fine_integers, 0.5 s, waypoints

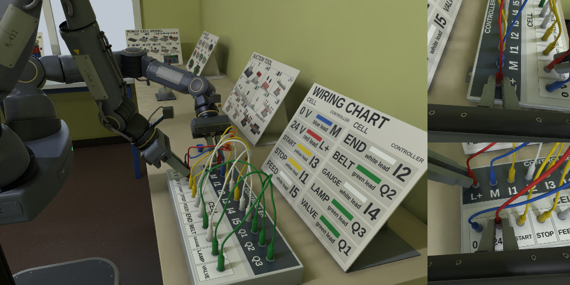R 489 -163 858, 66 -4 -75, -6 -100 0, 10. L 594 -111 855, 4 -71 -70, -100 -5 -1, 10. Base. Camera 394 -872 1267, 22 88 -42, 97 -24 0
48914,-16292,85758,29163,-782,11008,1020,59431,-11050,85464,18044,-17178,7633,1032,0,0,0

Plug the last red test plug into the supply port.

48911,-16230,85226,29234,-651,11028,0,59408,-11081,84759,18058,-17193,7626,0,4,-47,1
